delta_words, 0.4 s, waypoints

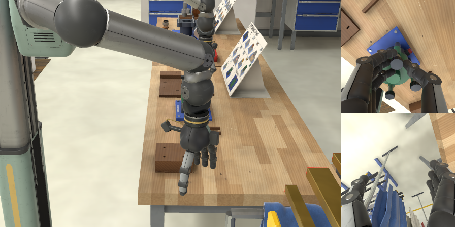R 69 615 993, 1 100 3, 44 -3 90, 122, tips 0 -71 144, 23 69 147, 0 69 147, -23 69 147. L 150 655 1853, 0 100 0, 78 0 -63, 22, tips 0 18 145, 23 -11 145, 0 -22 147, -23 -12 145. Base. Camera 806, 1 41 91, 100 -1 0

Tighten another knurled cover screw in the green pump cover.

R right 0 open 1t500500500i500501500m500500500r500500500 L left 1 away 1 cw 50 close 15t500492497i500499500m500512497r500498500 B500500500
